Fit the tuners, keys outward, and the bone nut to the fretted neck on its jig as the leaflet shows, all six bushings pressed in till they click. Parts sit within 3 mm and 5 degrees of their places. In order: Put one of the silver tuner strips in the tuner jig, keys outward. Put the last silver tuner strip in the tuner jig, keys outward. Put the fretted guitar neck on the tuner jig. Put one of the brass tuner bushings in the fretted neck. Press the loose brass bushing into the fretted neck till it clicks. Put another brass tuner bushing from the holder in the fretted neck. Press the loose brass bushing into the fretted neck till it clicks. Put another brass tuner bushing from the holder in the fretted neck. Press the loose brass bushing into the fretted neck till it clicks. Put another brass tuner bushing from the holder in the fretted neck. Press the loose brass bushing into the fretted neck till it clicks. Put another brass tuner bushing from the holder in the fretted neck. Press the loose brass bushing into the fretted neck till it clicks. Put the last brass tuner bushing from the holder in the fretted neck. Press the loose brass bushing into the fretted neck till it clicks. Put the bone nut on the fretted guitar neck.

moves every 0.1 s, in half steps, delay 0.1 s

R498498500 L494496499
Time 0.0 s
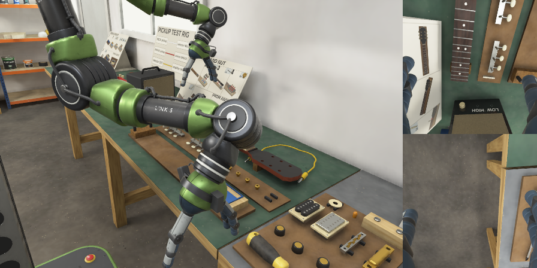C525 R503602352500600500581500559126t500425646i512574647m488574647e440539400 L502568528500600500419500441126t500575645i512426647m488426647e435485521

R496492501 L492492500e502492500
R496480501e502480500 L492478500e500482500
R496466501e502466500 L492464500e498470500
R498460500e504458499 L492458500e500458500
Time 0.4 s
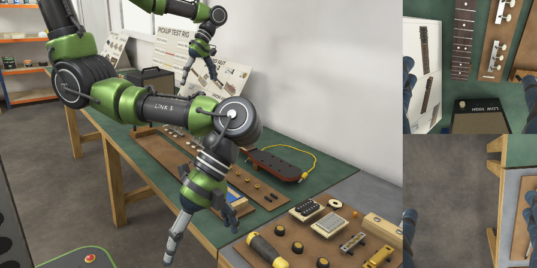C525 R503600352500600500581500559126t500425646i512574647m488574647e440538400 L502566528500600500419500441126t500575645i512426647m488426647e435484521

R496468499e504466499 L491466498e500466500
hold
hold
hold
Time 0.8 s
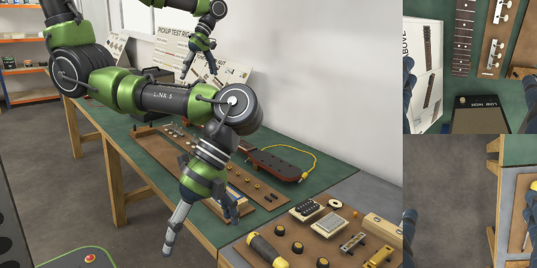C525 R503596352500600500581500559126t500425646i512574647m488574647e440532400 L501561528500600500419500441126t500575645i512426647m488426647e435478521

hold
hold
B501495499
B502487497
